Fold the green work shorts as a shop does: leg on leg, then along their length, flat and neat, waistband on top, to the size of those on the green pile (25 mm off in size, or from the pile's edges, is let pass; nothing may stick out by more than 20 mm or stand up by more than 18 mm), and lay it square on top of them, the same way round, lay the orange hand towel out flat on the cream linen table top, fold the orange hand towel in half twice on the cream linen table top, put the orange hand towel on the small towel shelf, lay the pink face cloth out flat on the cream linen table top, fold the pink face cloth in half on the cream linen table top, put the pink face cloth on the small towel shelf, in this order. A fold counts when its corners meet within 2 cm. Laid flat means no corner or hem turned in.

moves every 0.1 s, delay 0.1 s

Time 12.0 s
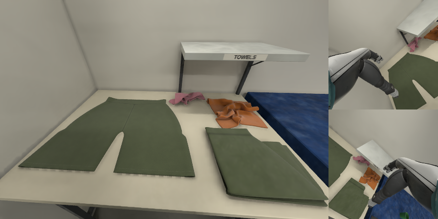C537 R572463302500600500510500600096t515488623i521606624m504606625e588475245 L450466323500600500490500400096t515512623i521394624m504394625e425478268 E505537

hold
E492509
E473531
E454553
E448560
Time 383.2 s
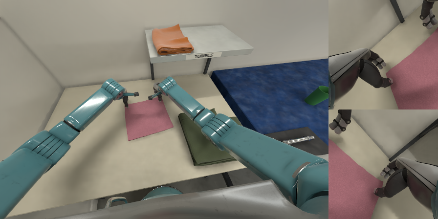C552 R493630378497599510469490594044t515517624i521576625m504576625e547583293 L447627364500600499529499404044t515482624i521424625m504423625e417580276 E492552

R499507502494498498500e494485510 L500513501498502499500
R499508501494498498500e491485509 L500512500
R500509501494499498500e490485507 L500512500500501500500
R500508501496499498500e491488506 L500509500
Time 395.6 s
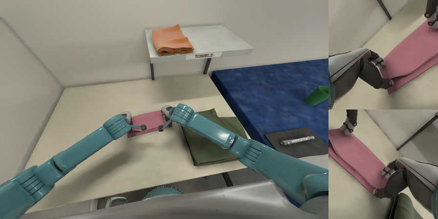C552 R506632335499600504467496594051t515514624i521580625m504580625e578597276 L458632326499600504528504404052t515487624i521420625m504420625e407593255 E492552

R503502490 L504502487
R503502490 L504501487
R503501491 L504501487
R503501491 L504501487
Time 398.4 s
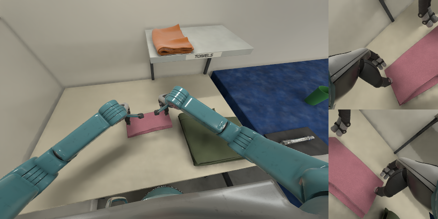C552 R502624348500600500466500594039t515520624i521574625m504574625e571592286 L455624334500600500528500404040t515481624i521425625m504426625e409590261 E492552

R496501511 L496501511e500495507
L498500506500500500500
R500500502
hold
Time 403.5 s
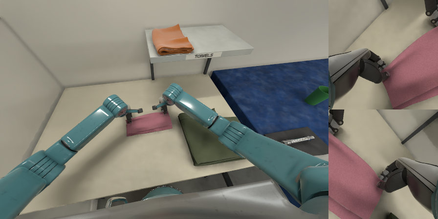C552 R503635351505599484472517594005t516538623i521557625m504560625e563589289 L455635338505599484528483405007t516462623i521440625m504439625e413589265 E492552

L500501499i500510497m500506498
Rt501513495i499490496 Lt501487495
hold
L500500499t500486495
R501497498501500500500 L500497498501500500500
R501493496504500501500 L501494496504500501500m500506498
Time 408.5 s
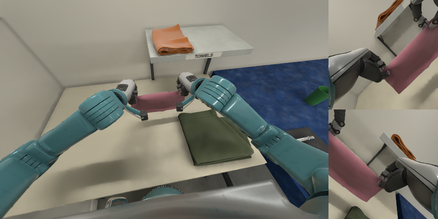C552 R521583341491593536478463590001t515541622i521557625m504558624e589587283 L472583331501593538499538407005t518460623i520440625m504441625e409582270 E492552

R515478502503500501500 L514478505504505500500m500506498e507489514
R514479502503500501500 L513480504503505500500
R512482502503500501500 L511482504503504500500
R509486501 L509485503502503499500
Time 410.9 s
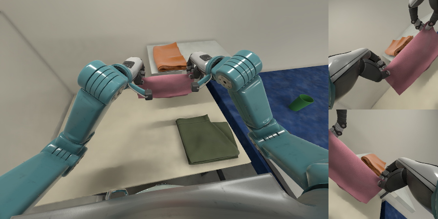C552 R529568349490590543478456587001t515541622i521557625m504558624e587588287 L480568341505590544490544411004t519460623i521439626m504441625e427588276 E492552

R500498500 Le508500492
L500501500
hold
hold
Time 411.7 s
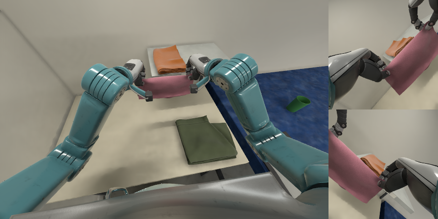C552 R529570350490590543478456587001t515541622i521557625m504558624e586589285 L480571342505590544490544411004t519460623i521439626m504441625e430590273 E492552

hold
hold
hold
hold
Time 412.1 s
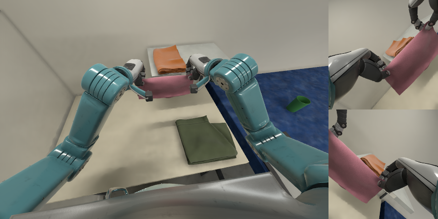C552 R529570350490590543478456587001t515541622i521557625m504558624e586589285 L480570342505590544490544411004t519460623i521439626m504441625e430590273 E492552

hold
hold
hold
hold
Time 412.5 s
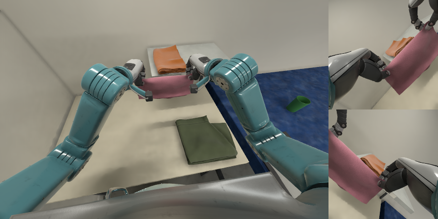C552 R529570350490590543478456587001t515541622i521557625m504558624e586589285 L480570342505590544490544411004t519460623i521439626m504441625e430590273 E492552

hold
hold
hold
hold
hold
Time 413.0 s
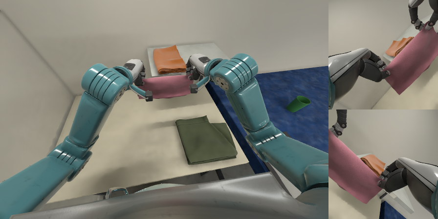C552 R529570350490590543478456587001t515541622i521557625m504558624e586589285 L480570342505590544490544411004t519460623i521439626m504441625e430590273 E492552

hold
hold
B501495500
B503485500
R502500501 B506473500
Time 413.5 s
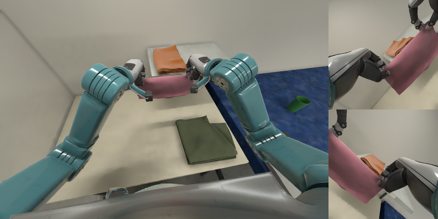C552 R529570350490590543478456587001t515541622i521557625m504558624e586589285 L480570342505590544490544411004t519460623i521439626m504441625e431590274 E492552

B508461500
B510451499
B511445499
B512441500
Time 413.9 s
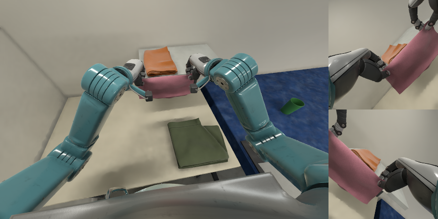C552 R529570350490590543478456587001t515541622i521557625m504558624e589589286 L480570342505590544490544411004t519460623i521439626m504441625e433590274 E492552

B513439500
B512440499
B511444499
B510451500
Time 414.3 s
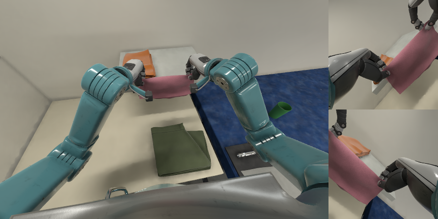C552 R529570350490590543478456587001t515541622i521557625m504558624e585589285 L480571341505590544490544411004t519460623i521439626m504441625e430590273 E492552

B509459500
B507469500
B504481500
B501493500
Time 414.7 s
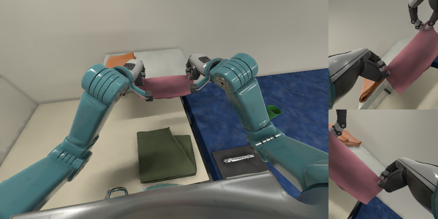C552 R528570350489590543478456587001t515541622i521557625m504558624e585589285 L479570341504590544490544411004t519460623i521439626m504441625e430590273 E492552

L497499499500500499500
hold
hold
hold
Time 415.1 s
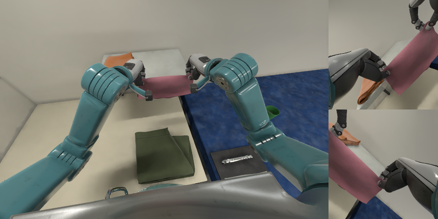C552 R529570350490590543478456587001t515541622i521557625m504558624e586589285 L480570342505590544490544411004t519460623i521439626m504441625e431590274 E492552

hold
L499500499
hold
hold
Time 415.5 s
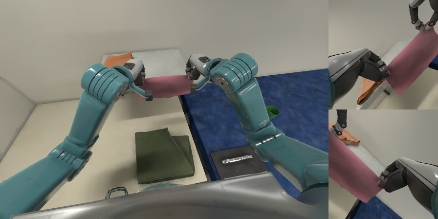C552 R529570350490590543478456587001t515541622i521557625m504558624e586589285 L480570342505590544490544411004t519460623i521439626m504441625e430590273 E492552

hold
hold
hold
hold
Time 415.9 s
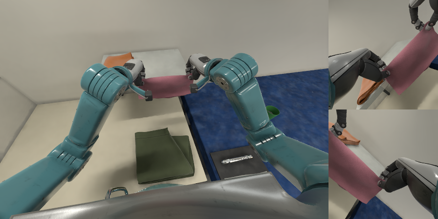C552 R529570350490590543478456587001t515541622i521557625m504558624e586589285 L479570342505590544490544411004t519460623i521439626m504441625e430590273 E492552

hold
hold
hold
hold
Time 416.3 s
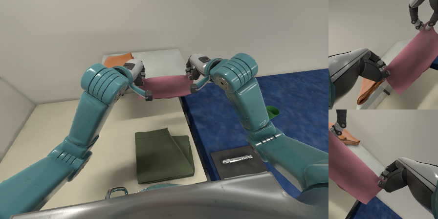C552 R529570350490590543478456587001t515541622i521557625m504558624e586589285 L479570342505590544490544411004t519460623i521439626m504441625e430590273 E492552

hold
hold
hold
hold
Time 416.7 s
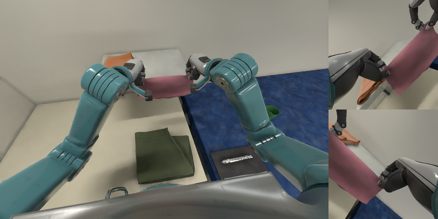C552 R529570350490590543478456587001t515541622i521557625m504558624e586589285 L479570342505590544490544411004t519460623i521439626m504441625e430590273 E492552

hold
hold
hold
hold
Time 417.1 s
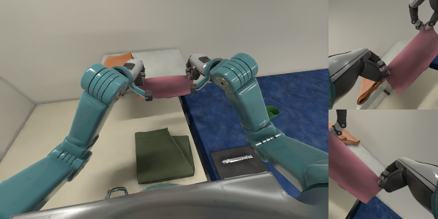C552 R529570350490590543478456587001t515541622i521557625m504558624e586589285 L479570342505590544490544411004t519460623i521439626m504441625e430590273 E492552

hold
hold
hold
R500500503499500500500 L500500503e498497503
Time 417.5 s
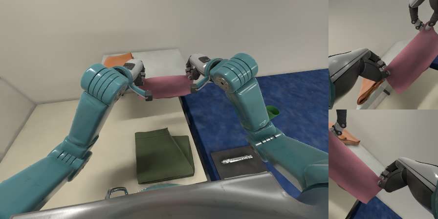C552 R529570350490590543478456587001t515541622i521557625m504558624e586589285 L479570342505590544490544411004t519460623i521439626m504441625e430590273 E492552

R500500507 L500500507499500500500e495492507
R499499512498501500500 L500499512497499500500e493487511
R499499516497501499500 L499499516497499500500e491483514
R499500519496501499500 L499500518497499500500e490482514
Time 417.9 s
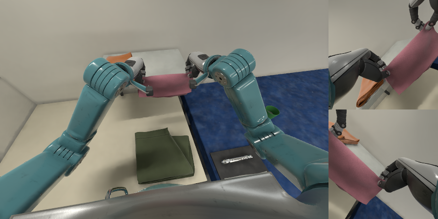C552 R528570353490591541479458588001t515541622i521557625m504558624e585588287 L480570345505591541491542410004t519460623i521439626m504441625e428587276 E492552

R498500520496502499500 L498500519496499500500e491481514
R498499520497502499500 L498499520496499500500e492479514
R498499520497501499500 L498499520496499501500e493479514
R497500520496501500500 L498499520497499500500e495480512
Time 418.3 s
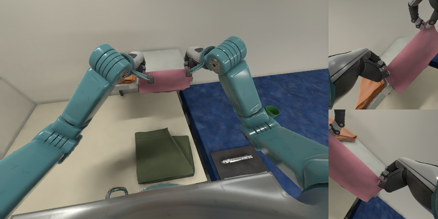C552 R528570362493593536480464591001t515541622i521557625m504558624e581584292 L479570353503593536492536407004t519460623i521440625m504441625e425579282 E492552

R497501520496501499500 L498501520496498500500e499484510
R497503519496501499500 L497503520496498500500
R497504519496501499500 L497504519496498500500
R497505519496501499500 L497505519496498500500
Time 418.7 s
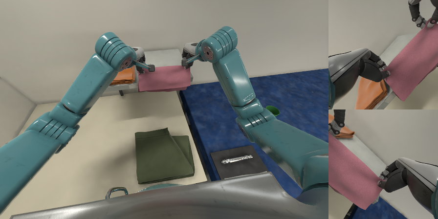C552 R527571370494595529481470594001t515541622i521557625m504558624e577580297 L478571362502595530495530405005t519460623i521440625m504441625e425571287 E492552

R497506519496500499500 L497506519496498500500
R497507520496500500500 L497506519496498500500t498485494
R497507520496501500500 L497507519496498500500
R496507519496501499500 L497507520496498500500
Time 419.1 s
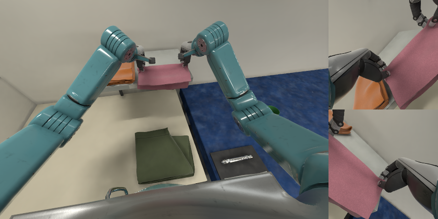C552 R526574378495597523482476595001t515541622i521557624m504558624e573576301 L476574370501597524497524403005t519461623i521440625m504441625e428568290 E492552

R497506519496501499500 L497506519495498500500
R497506517496501499500 L497505518495498500500
R497505515496501499500 L498506516496499500500
R498504512497501499500 L498504512498499500500
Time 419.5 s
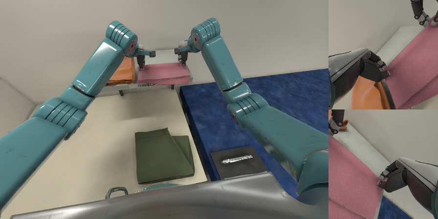C552 R524577386497599516483483597001t515540622i521556624m504558624e568572304 L475577377500599516500516401005t519461624i521440625m504441625e433563293 E492552

R498503509498501500500 L498503508498499500500m500506498
R499502504499500500500 L499501504
R500500501
Li499512496
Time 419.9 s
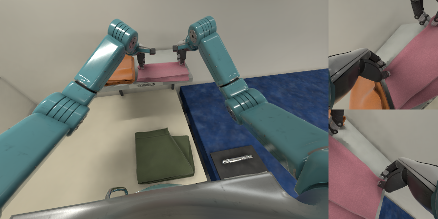C552 R524578389498599513483486598001t515540622i521556624m504558624e565568306 L475578380500599514501514401005t519461624i521440625m504442625e435560294 E492552

hold
Lm500506497
hold
R500500502 L500501502
R499501504499500500500 L500501503500499500500
R498501507498500500500 L499501505499499500500
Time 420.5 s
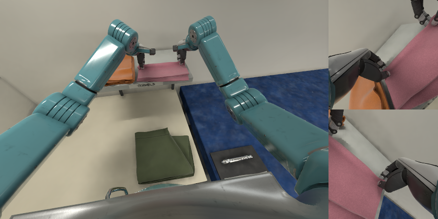C552 R524578389498599513483486598001t515540622i521556624m504558624e565568307 L475578381500599514501514401005t518461624i520441625m504442625e435560294 E492552

R497502510497499499500 L498501507
R497502512497499499500 L498501509498499500500
R497502512497499499500 L498502510
R497502513497499500500 L499503510498499500500
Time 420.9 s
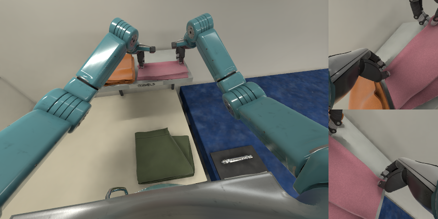C552 R523579393499600509482491598001t515540622i521556624m504558624e562564309 L474578384500599512502512401005t518461624i520441625m504442625e438558295 E492552

R497502513497499500500 L498502510498499500500e505486504
R497502512498499500500 L499502509498499500500e504485504
R497502511498499499500 L498502508499499500500e504487504
R497502509 L499502506499499500500e504490502
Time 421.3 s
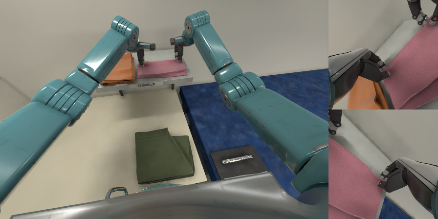C552 R521579398499600505480495598001t515540622i521556624m504558624e558557311 L474579388500600509504509400005t518461624i520441625m504442625e440552297 E492552

R498502506 L498502504499499500500e503492502
R500502504500500500500 L499502503e501496501
hold
hold
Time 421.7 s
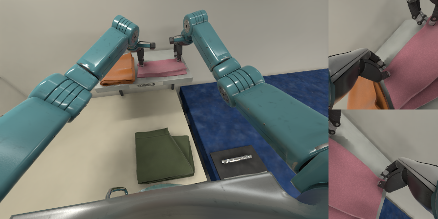C552 R521580401499600503480496598001t515540622i521556624m504558624e555553312 L473580389500600508505508400005t518462624i520441625m504442625e441549298 E492552

hold
R499501503501500500500 L500501503
R498500505t501508497i500494498m500498499 L501500505499500500500t499488496i500508497m501503499
R498499506502500500500t500497500i500502500m500503500 L502499505t498500499i501500499m500497500
R498499505502500501500t500488502i500509501m500508501 L502499505t497510500i501493500m500492500e504490501
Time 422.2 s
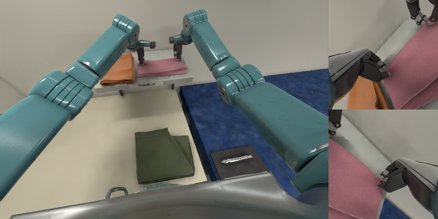C552 R520580402499600504480495598002t515540623i521557624m504559624e554552312 L473579390500600507504507400006t518462624i520441625m504442625e443547298 E492552

R499499503t500486502i500511501m500509501 L501499503t497512500i501492500m500492500
R500499501501500500500t500486502i500509501 Lt498511500i500493500m500493499
R500500500t500490501i500504500 Lt499508500m500497500
Rt500493500 Lt499506500i500499500
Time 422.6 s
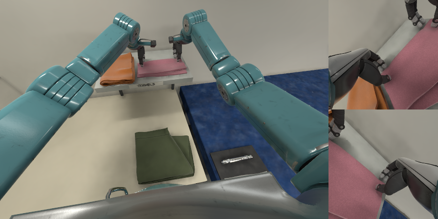C552 R520579403499600507480493598025t515527624i521567626m504568625e554552312 L474579391500600507505507400026t515473624i521432625m504432625e444544298 E492552

Rt500495500 Li500501500m500501500
Rt500495500i500502500m500501500 Lt500506501i500498500m500497500
R499499503502500501500t500490500i500507500m500507500 L500499503502500500500t500511500i500492500m500492500
R499497506505500501500t500487500i500509500m500509500 L500497506505500500500t500512500i500491500m500491500
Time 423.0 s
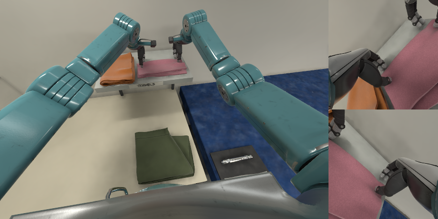C552 R520579403499600507480493598031t515522624i521569625m504569625e554552312 L474579391500600507505507400033t514479624i521431625m504431625e444544298 E492552

R499497505504500501500t500488500 L500497505505500500500t500511500
L500499502
Lt501503500
Rt500499500 Lt501500500
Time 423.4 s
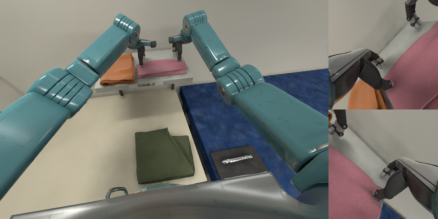C552 R520578405498599511480489597052t515510624i521577625m504577625e554552312 L474578393500599512504512401052t514490624i521423625m504423625e443545298 E492552

Rt500501500 Lt501498500
R500497500t500503500 L500496500t501497500e498494501
R500491499t500504500 L500491499499500500500t501496500e498490501
R500485499t500505500 L500487498t500496500e498489502
R501483498499500500500t500504500 L501484497499500500500t500496500e496487501
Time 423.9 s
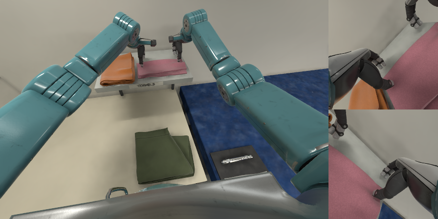C552 R520577405498599511480489597050t515512624i521577625m504577625e554552312 L474577393500599512505512401049t515488624i521423625m504423625e443543298 E492552

R502485494t500503500 L501485494e490490500
R502488488 L501489489e485497500
R503491482501501500500 L502493484500499500500e482504499
R505494476 L503495480501499500500
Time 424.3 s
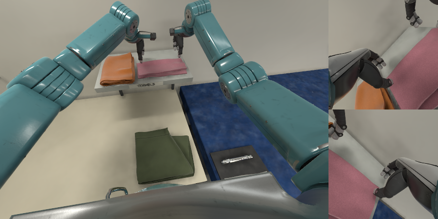C552 R520570402497599511480489597046t515515624i521577625m504577625e556551313 L474571390499599511505511401046t515484624i521423625m504423625e439540299 E492552

R505497473 L503497478501499500500
R505498473500501500500 L503499477
R505501475501501500500 L503500479500499500500
R505503476 L503501480500499500500
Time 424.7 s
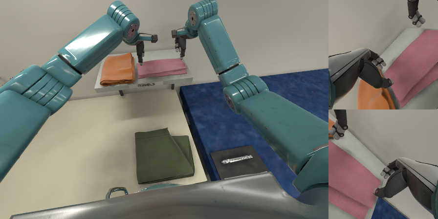C552 R522568391498599512481487597046t515516624i521577625m504577625e562561310 L475569381499599513506513401046t516484624i521423625m504423625e430544297 E492552

R504504478500501500500 L503502481500499500500
R503504480 L503503483
R503505484500501500500 L502503487500499500500
R503505489 L501502490
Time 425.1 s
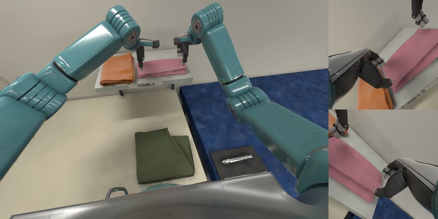C552 R524569382498599514483486597046t515516624i521577625m504577625e567568307 L476570373499599514508514401046t516484624i521423625m504423625e426547296 E492552

R501503494 L501502494500500500500
hold
hold
R500500500
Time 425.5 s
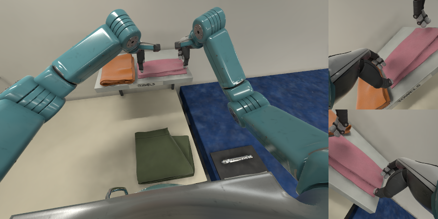C552 R524571378498599514483486598046t515516624i521577625m504577625e568570305 L477571370499599514508514401046t516484624i521423625m504423625e424549296 E492552

Rt500499500i500502500m500502500
R500501501500502500500
R500502502499504500500
R499504503499506500500t500499500i500501500
R499506504498508500500
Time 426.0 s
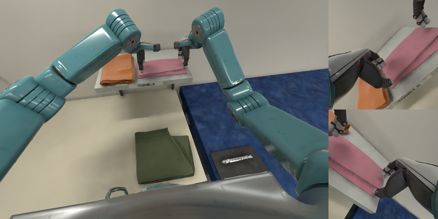C552 R524571379498599513486487598048t515515624i521579625m504579625e568570305 L477571370499599514508514401046t516484624i521423625m504423625e424549296 E492552

R500508504498510500500
R500510504498512500500
R499511503498512500500e497497502
R499511502498511499500e502494503
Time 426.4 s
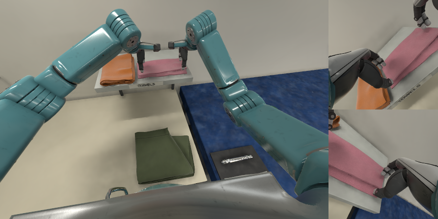C552 R524574380499599511500489599049t515515624i521579625m504579625e564570306 L477570370499599514508514401046t516484624i521423625m504423625e424549296 E492552

R501510501499507499500e503497501
R501509500
R500508499
R500506500
